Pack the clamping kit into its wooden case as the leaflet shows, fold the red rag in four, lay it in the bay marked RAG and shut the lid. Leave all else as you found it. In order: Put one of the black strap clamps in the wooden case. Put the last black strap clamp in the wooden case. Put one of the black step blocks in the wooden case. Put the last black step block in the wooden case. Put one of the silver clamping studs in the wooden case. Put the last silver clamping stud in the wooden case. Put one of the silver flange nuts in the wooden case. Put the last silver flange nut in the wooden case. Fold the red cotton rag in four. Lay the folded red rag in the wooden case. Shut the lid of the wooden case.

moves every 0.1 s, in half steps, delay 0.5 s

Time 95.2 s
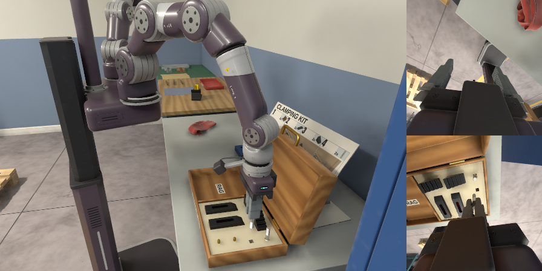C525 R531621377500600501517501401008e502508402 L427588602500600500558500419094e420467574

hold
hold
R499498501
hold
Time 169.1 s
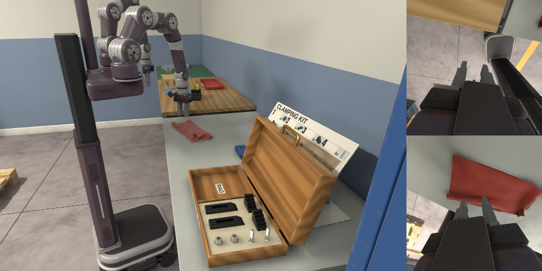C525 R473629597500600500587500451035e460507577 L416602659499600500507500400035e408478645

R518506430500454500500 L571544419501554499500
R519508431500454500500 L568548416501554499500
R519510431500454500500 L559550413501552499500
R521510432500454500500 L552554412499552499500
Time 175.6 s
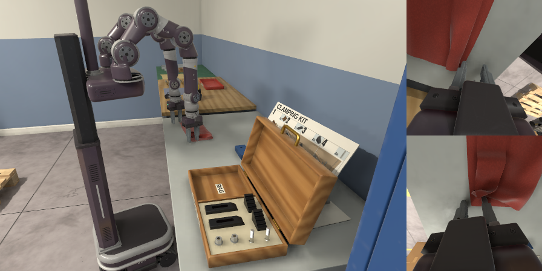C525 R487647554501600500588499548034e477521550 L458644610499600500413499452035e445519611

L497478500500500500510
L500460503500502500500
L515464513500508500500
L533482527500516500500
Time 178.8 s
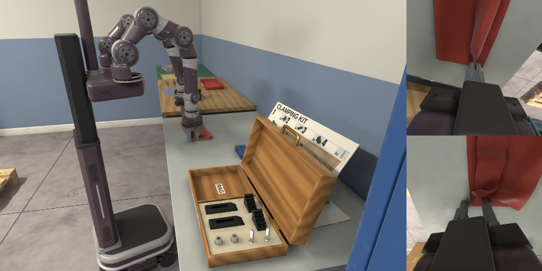C525 R487647554501600500588499548034e477521550 L473638619500600500405500469002e446515618

L556522518
L535516512
hold
hold
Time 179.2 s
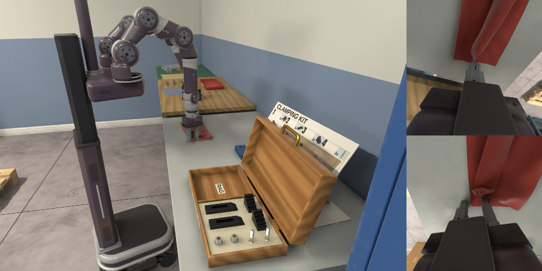C525 R487647554501600500588499548034e477521550 L486634624499600500405499469002e449519620

hold
hold
hold
L500498500500500500533
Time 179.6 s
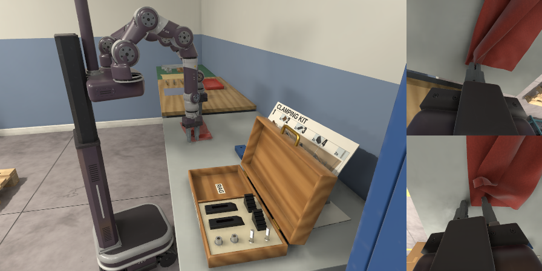C525 R487647554501600500588499548034e477521550 L494638626499600500405499468002e452526621

hold
hold
hold
L497500500
hold
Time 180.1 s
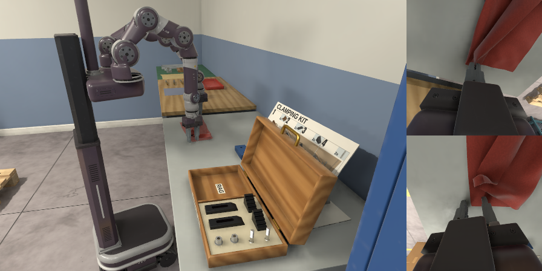C525 R487647554501600500588499548034e477521550 L494638626500600500405500468002e452526621

L497490500
L499470499
L490460496
L474468493
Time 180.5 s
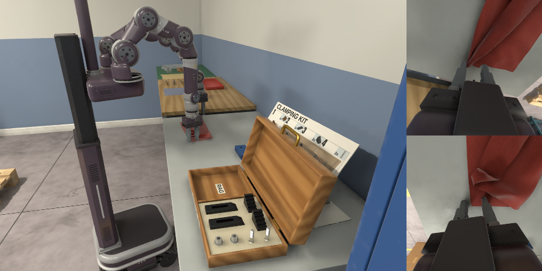C525 R487647554501600500588499548034e477521550 L494638626500600500405500468035e452526621

L454486488
L440500483
L430508480
L427510480
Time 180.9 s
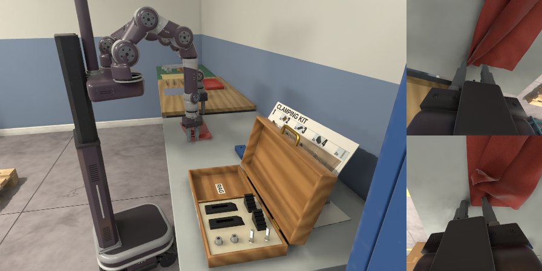C525 R487647554501600500588499548034e477521550 L493633626500600500405500468035e451521621

L427512480
L427512480
L441508482
L466504490
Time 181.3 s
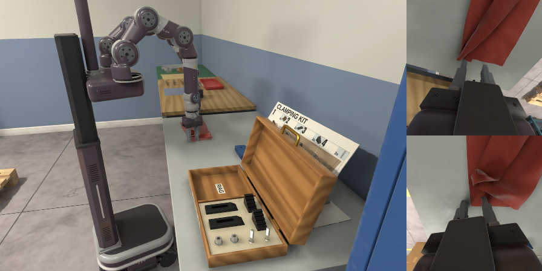C525 R487647554501600500588499548034e477521550 L484632623500600500405500468035e447515619

hold
hold
hold
L499498499
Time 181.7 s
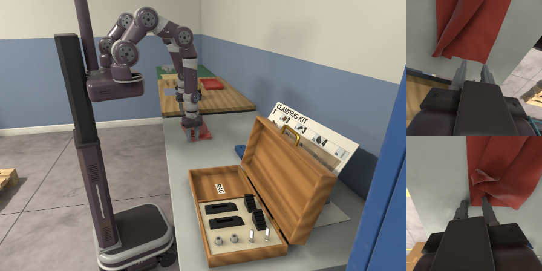C525 R487647554501600500588499548034e477521550 L469635619500600500405500468035e444512617

hold
L499510499
L497536500500504500500
L497552500500506500500
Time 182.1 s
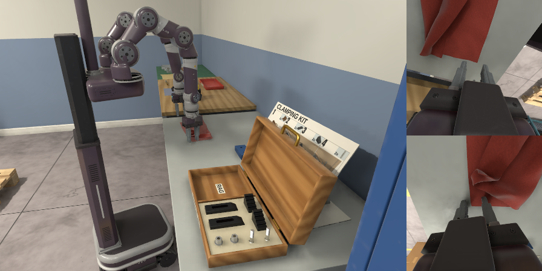C525 R487647554501600500588499548034e477521550 L466635618500600500405500468035e444512617

L497546500
L499534499500502500500
L499526499
L497518500
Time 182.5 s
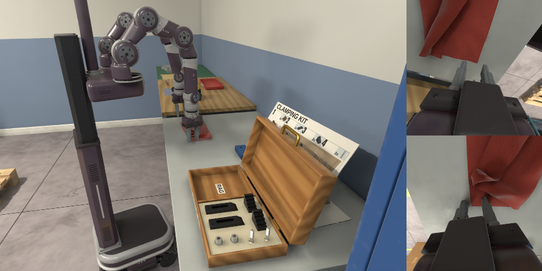C525 R487647554501600500588499548035e477521550 L466638618500600500405500469035e445515617

hold
hold
hold
hold
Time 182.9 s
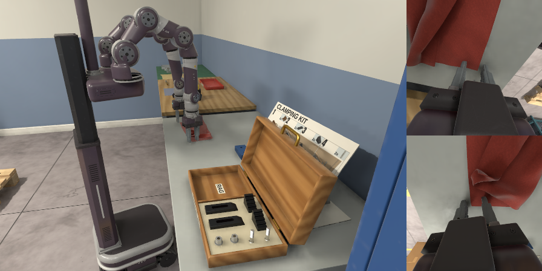C525 R487647554501600500588499548034e477521550 L466647618499600500404499471035e447523617

R496502499499500501465 L497500500500500500465
hold
hold
hold
hold
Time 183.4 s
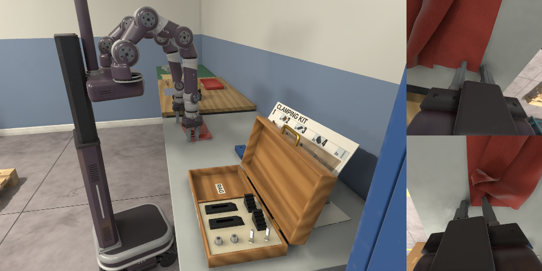C525 R487647554501600500588499548034e477521550 L466647618500600500404500471035e447524617

hold
hold
hold
hold
hold
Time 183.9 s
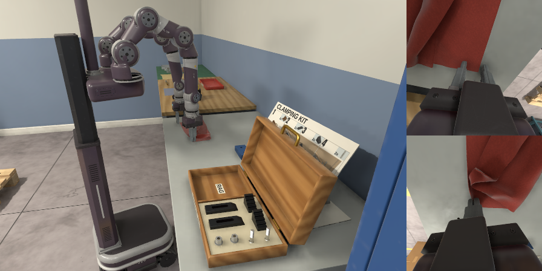C525 R487647554500600500588500548001e478521550 L466647618500600500404500471033e447523617

hold
hold
R496496499 L499494499
R493466499 L493462496500498500500
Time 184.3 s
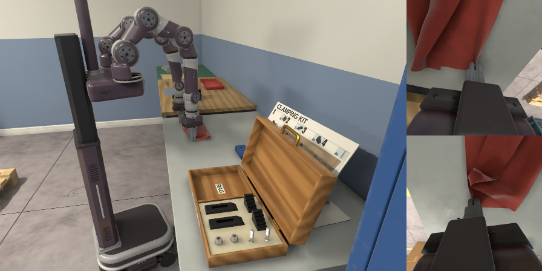C525 R487647554500600500588500548001e478521550 L466647618500600500404500471002e447523617

R493430499 L487426494
R490408499 L480408493500496500500
R484406497500502500500 L474406490500494500500
R484410497 L473408489499492501500
R484410497 L471408487499492501500
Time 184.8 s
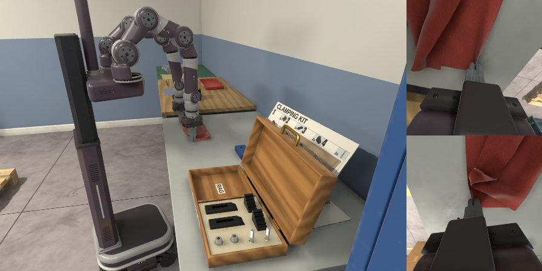C525 R486644554500600500588500548001e477519550 L466645618500600500404500471002e446521617

R484410497500502503500 L471408487499492501500
R481412497 L470412486500492503500
R483426495499502501500 L473426489500494503500
R486442498 L478440491500496500500
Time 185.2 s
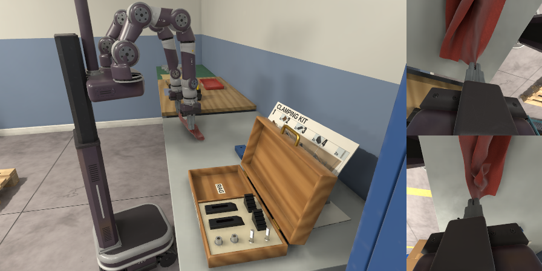C525 R484625553501600500588499548001e474500549 L461626616501600500406501467002e439502615

R487450499 L481446491500496500500
R486444498501502501500 L478442491499494501500
R484426497 L475426489499492501500
R481412497 L474414487500492500500
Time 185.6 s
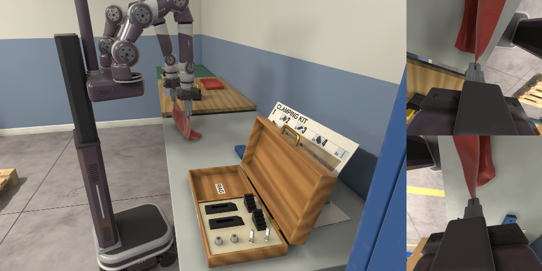C525 R481607552501600500588499547001e472482548 L455608613500600500407500463002e429487613

R483406498499502501500 L473408489501494501500
R487406499 L478406491500496503500
R493410499 L486406495
R497424500e422476467 L493422496499498501500e460474502
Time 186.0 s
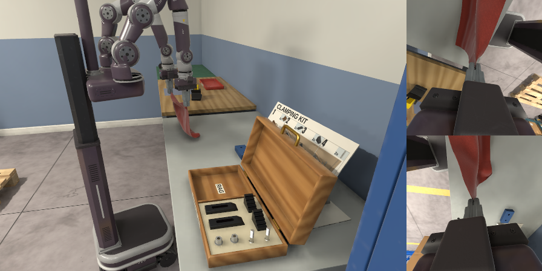C525 R479595552501600500589499546001e464471545 L451596611500600500409500459002e419477612

R497458500 L496458499
L500486500
hold
hold
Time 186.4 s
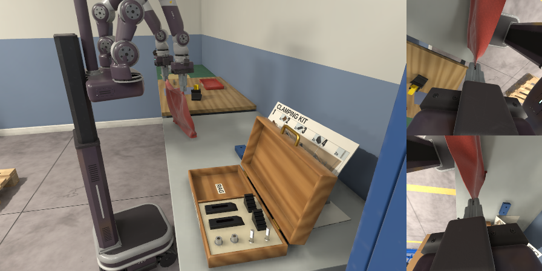C525 R476576551501600500589499545001e445459538 L447576609500600500410500456002e403466611

hold
hold
hold
hold
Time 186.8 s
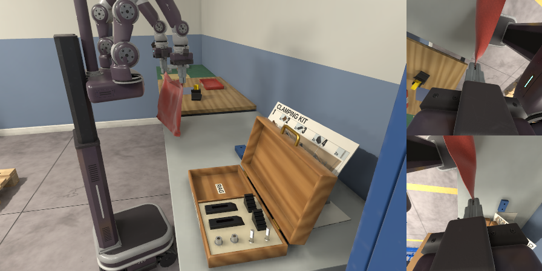C525 R476571551500600500589500545001e439458536 L447571609500600500410500456002e400463611

hold
hold
hold
hold
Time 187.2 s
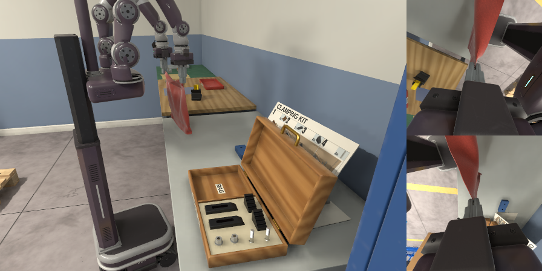C525 R476571551500600500589500545001e439458536 L447571609500600500410500456002e400463611

hold
hold
hold
hold
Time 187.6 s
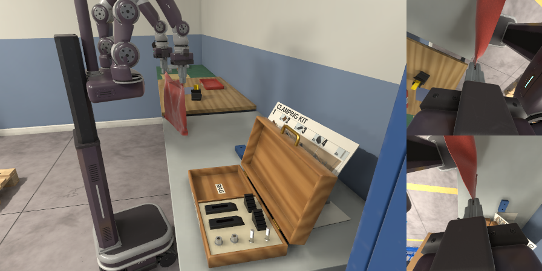C525 R476571551500600500589500545001e439458536 L447571609500600500410500456002e400463611

hold
hold
hold
hold
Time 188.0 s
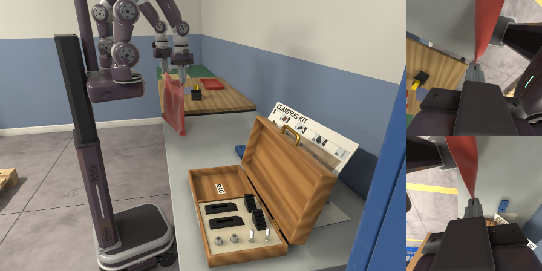C525 R476571551500600500589500545001e439458536 L447571609500600500410500456002e400463611

hold
hold
hold
hold
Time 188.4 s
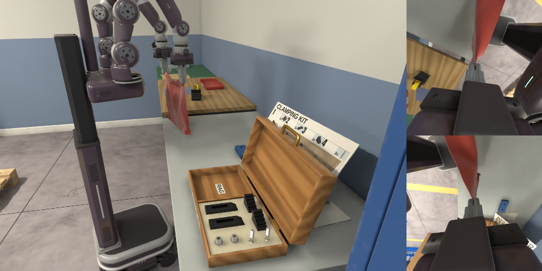C525 R476571551500600500589500545001e439458536 L447571609500600500410500456002e400463611

hold
hold
hold
hold
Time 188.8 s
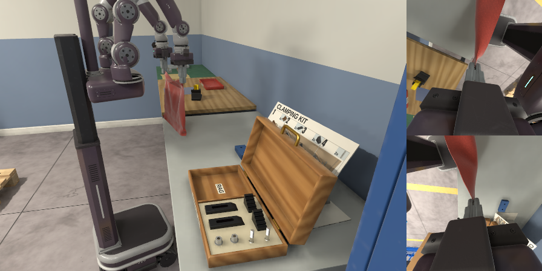C525 R476571551500600500589500545001e439458536 L447571609500600500410500456002e400463611

hold
hold
hold
hold
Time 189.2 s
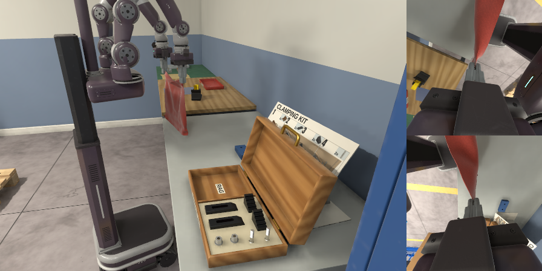C525 R476571551500600500589500545001e439458536 L447571609500600500410500456002e400463611

hold
hold
hold
hold
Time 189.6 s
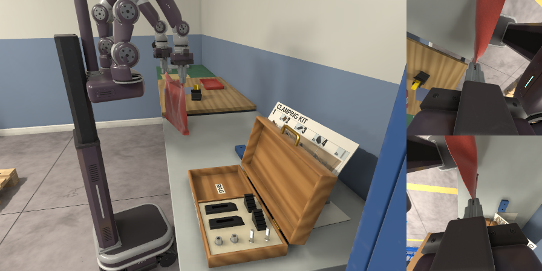C525 R476571551500600500589500545001e439458536 L447571609500600500410500456002e400463611

hold
hold
hold
hold
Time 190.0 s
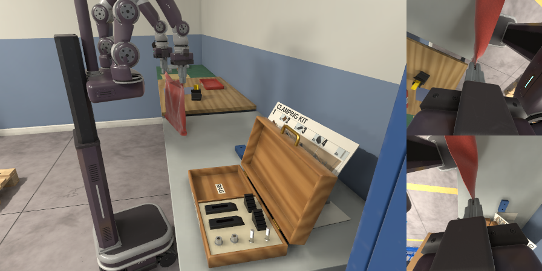C525 R476571551500600500589500545001e439458536 L447571609500600500410500456002e400463611

hold
R501502501 L501504501
R515526508 L513528509
R530552514 L528552517
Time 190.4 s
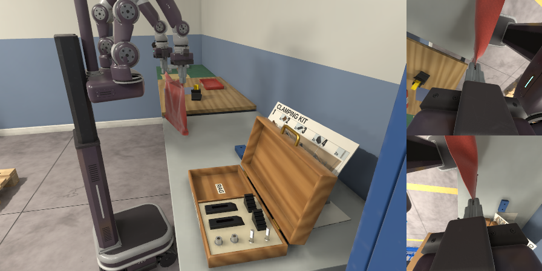C525 R476571551500600500589500545001e439458536 L447571609500600500410500456002e400463611

R545560522 L544558523
R552554526 L555552528
R555546528 L558546531
R557542530 L558540531
R557544530 L555542531
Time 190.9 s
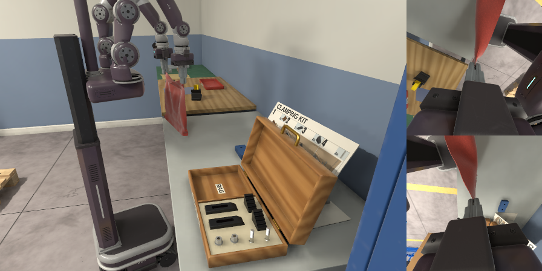C525 R479576552500600500589500545001e446461539 L449577611499600500410499456002e406466612

R552548528 L552548528
R551554527 L551554527
R549556526 L551556527
R548558524 L549556526
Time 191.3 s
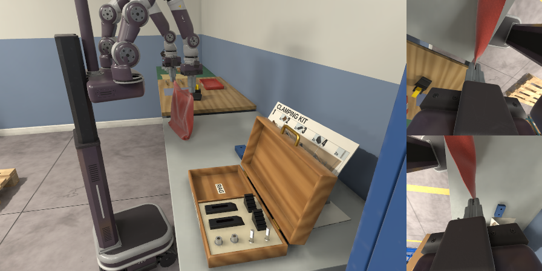C525 R490586557499600499589501545001e461469545 L460586616499600499410499456002e421474615

R548558524 L549556526
R548558524 L548558527
R548556524 L547556526
R548556524 L547556526
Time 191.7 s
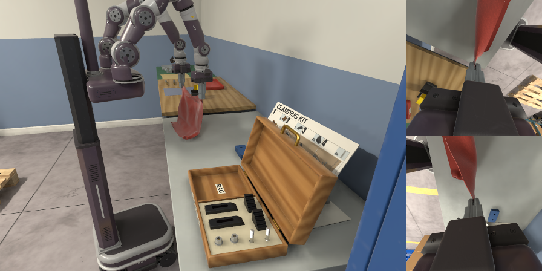C525 R501596563499600499589501545001e473480551 L472596622499600499410499456002e433485618

R544552523 L544552523
R526532516 L529534516
R510512507
L500498500
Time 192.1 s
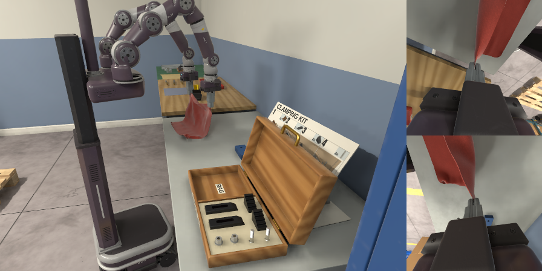C525 R512608569499600499589501545001e482493555 L482609627499600499410499456002e442498622

hold
hold
hold
hold
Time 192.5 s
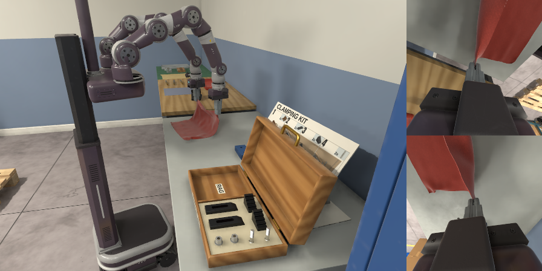C525 R520617573499600499589501545001e486502557 L491618631499600499410499456002e447506624

hold
hold
R474508490 L478516494
R449522481 L461534489
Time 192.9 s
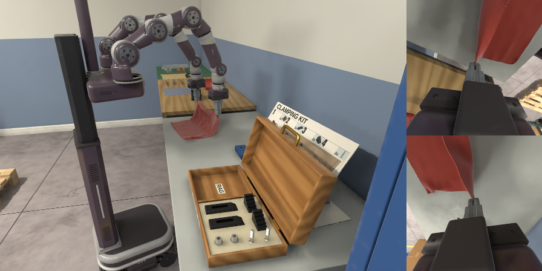C525 R520617573500600500589500545001e486502557 L490617631500600500410500456002e447506624

R438528476 L451540485
R438526476 L448532483
R441526476 L447528481
R441526476 L447528481
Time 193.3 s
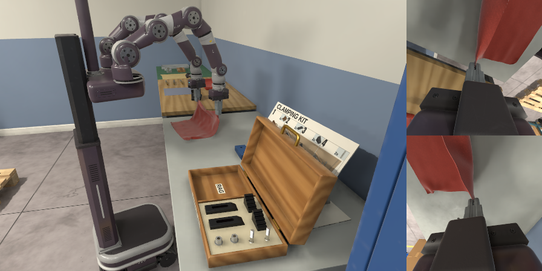C525 R520617573500600500589500545001e486502557 L490618631500600500410500456002e447507624

R442528477500502500500 L447528481
R444528479 L449528481
R447530479500502500500 L454530483500502500500
R451532480500504500500 L457530482500504500500
